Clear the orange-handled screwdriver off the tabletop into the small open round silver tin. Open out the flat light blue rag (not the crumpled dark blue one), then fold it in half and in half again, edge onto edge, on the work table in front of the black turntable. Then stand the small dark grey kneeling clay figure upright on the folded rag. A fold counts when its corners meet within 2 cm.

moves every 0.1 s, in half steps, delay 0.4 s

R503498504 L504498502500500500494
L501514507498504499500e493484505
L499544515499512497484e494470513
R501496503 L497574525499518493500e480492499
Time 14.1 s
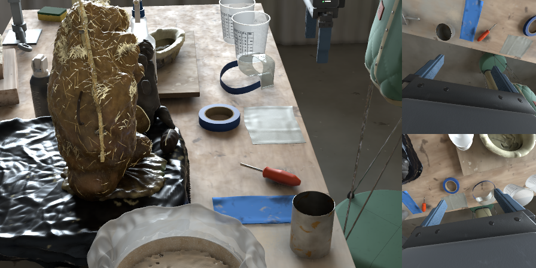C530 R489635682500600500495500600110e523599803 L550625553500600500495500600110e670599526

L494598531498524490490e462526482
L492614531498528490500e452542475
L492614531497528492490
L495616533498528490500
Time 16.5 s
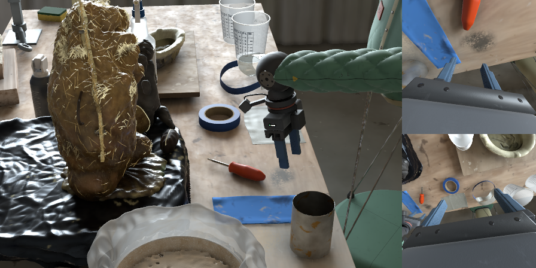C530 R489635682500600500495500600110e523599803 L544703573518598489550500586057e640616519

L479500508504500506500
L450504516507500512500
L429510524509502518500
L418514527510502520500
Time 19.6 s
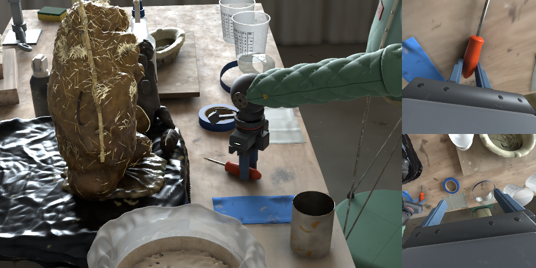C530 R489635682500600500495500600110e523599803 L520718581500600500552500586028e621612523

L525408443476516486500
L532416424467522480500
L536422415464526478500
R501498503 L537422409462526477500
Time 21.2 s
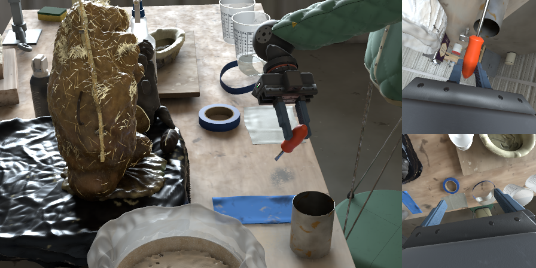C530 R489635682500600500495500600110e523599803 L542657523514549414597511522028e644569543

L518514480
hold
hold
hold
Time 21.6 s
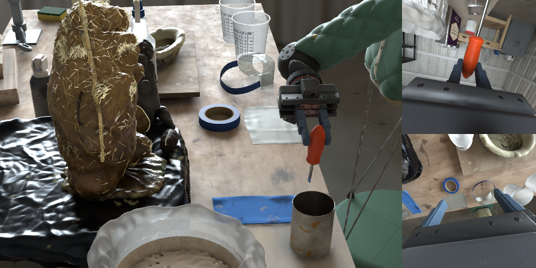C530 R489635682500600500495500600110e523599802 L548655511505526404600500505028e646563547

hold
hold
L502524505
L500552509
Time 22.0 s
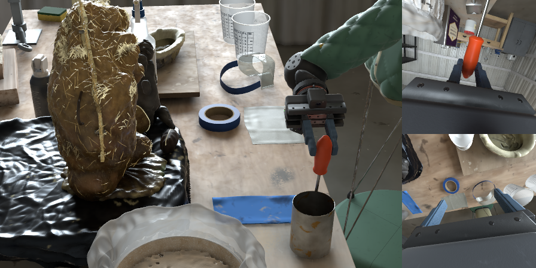C530 R489635682500600500495500600110e523599803 L549656509505526404600500505028e647564547

L499572511
L501578512
L503580512
L503570512497500501500e441552470
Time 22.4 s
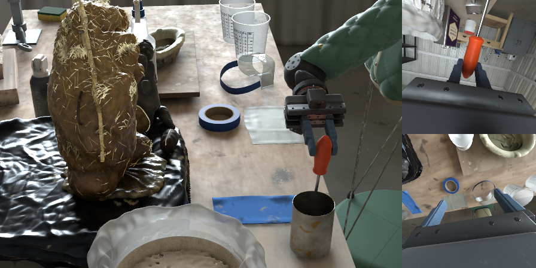C530 R489634682500600500495500600110e523599802 L549660510505527404600500505028e643567544

L503554512
L502536510500500500500
L501528507
L502522505500500500519
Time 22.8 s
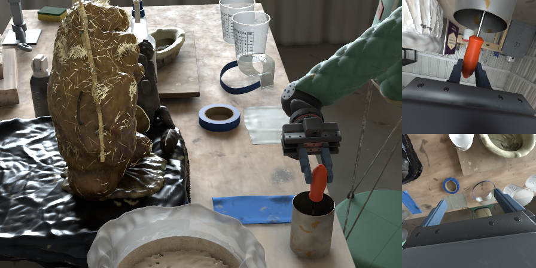C530 R489635682500600500495500600110e523599803 L549678512505526404600500505028e633577538

L502512505
L501502503
hold
L504496502
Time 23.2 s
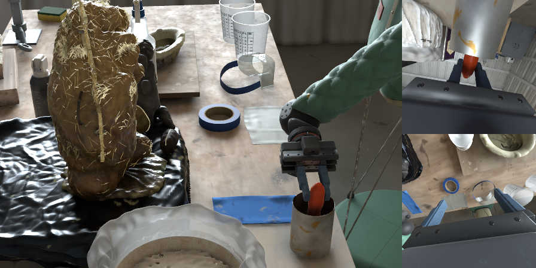C530 R489635682500600500495500600110e523599803 L549687514505526403600500505028e629582535

hold
hold
hold
L499472515
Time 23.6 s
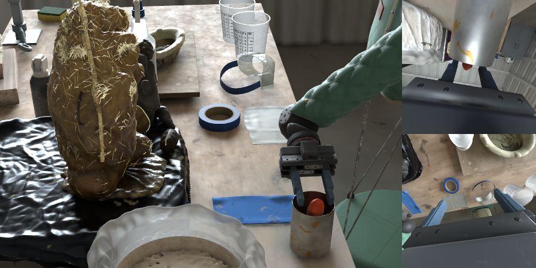C530 R489635682500600500495500600110e523599803 L549688514505526403600500505047e629583535

L500448529500500500503
L494434537503496504500
L487436536507490508497e498484513
L483454527517476519500e486482515
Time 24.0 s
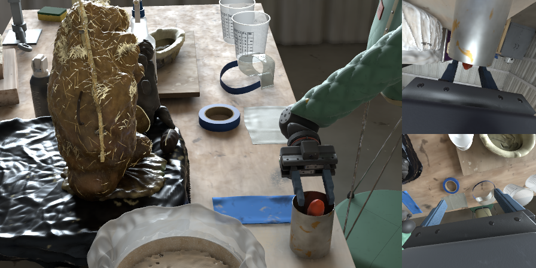C530 R489635682500600500495500600110e523599803 L549687515505526404600500505047e629582535

L479472521527462531497e485500504
L474482517532456535500e481502502
L473488516532456535500e486514493
L468488520532456535500e494536475
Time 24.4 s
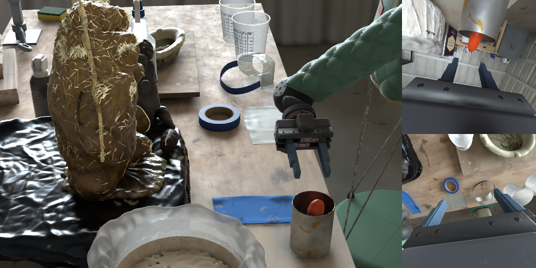C530 R489634682500600500495500600110e523599803 L546675522512533406599507515047e632575539

L468492520532456535496e498556463
L467498518532458535500e497558465
L465508519533456538500e494562466
L461520521532456535500
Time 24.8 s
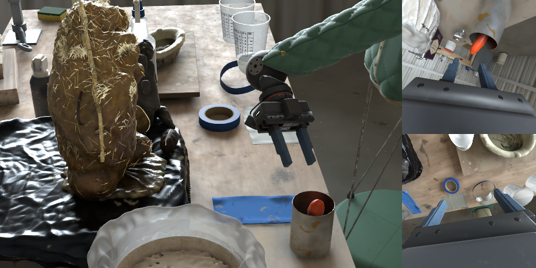C530 R489635682500600500495500600110e523599802 L540672526528560425584523550045e632578537

L453534524532458535496
L449556524530458534500
L447576523529460532500
L447588523529462532500
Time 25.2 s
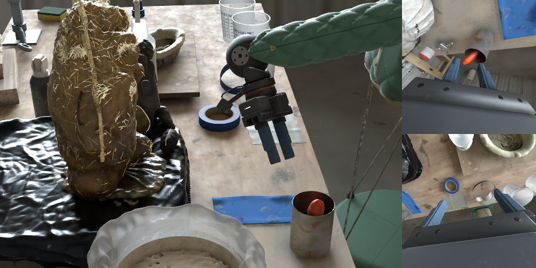C530 R489634682500600500495500600110e523599803 L531675530529583453555526580041e634591529

L449588522527464533497
L450590521527464533500
L454588518526466530500
L472576513516480519500
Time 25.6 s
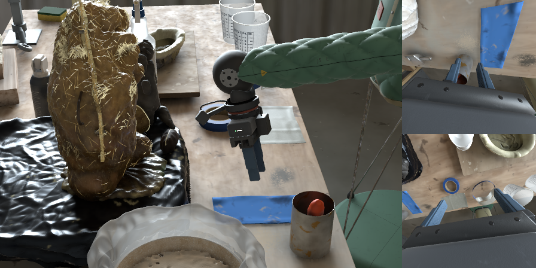C530 R489635682500600500495500600110e523599803 L519691535518597482522514597037e631607523

L489558508
L498530504
L502506501499500502500
L504496502
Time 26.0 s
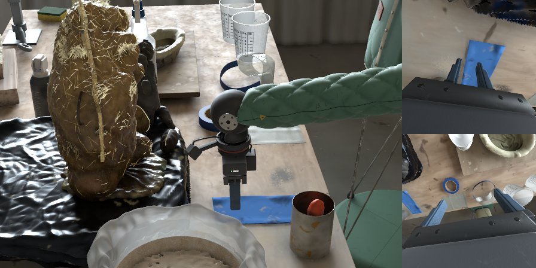C530 R489635682500600500495500600110e523599803 L509710538501600501497499600034e630620519

hold
L504498502
L502510501
L501522503
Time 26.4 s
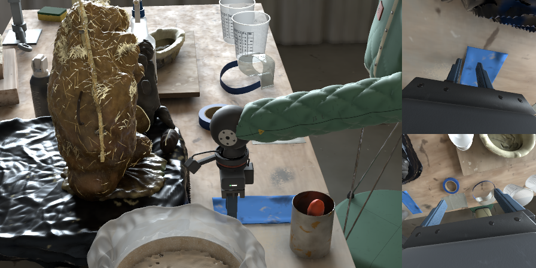C530 R489635682500600500495500600110e523599803 L509714538500600501497499600034e629620519

L501518503
hold
L504498502
hold
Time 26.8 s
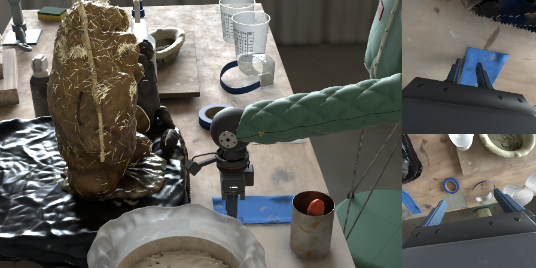C530 R489635682500600500495500600110e523600803 L508717539500600501497499600034e628620519

L504498502
hold
L502498501
L502498501500500500466
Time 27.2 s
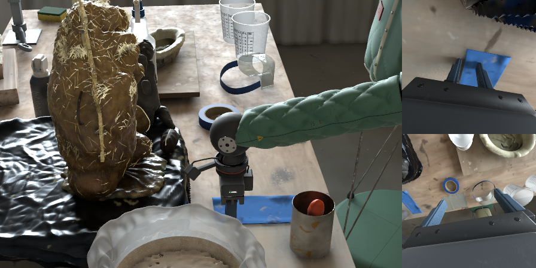C530 R489635682500600500495500600110e523599803 L508719539500600501497499600034e627621519

hold
L504498500
hold
hold
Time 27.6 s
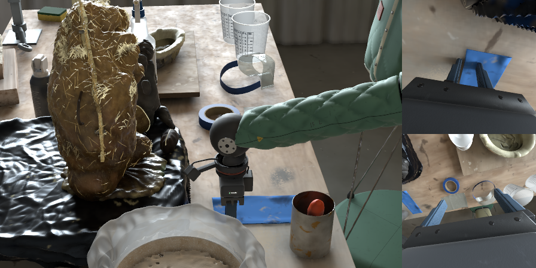C530 R489635682500600500495500600110e523599803 L508719539500600501497499600034e627620520

hold
L504498502
hold
hold
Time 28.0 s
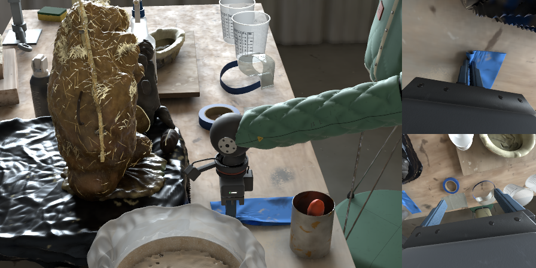C530 R489635682500600500495500600110e523599803 L508719539500600501497499600005e627621520

hold
L505496518500496500500
L507494532500494500500
L506492538500492500500
L506494538500490500500
L506494525
L505496509
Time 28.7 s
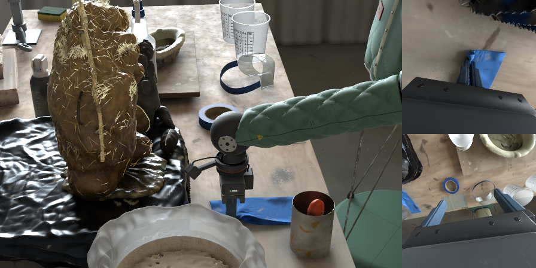C530 R489635682500600500495500600110e523600803 L509719542500600501495499600004e627620520

hold
hold
L502496501500500500515
hold
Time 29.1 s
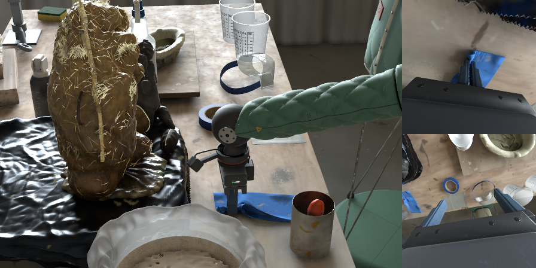C530 R489635682500600500495500600110e523599803 L509718547500600501490499600004e626618520

hold
hold
L504492502500500500503
L508472502
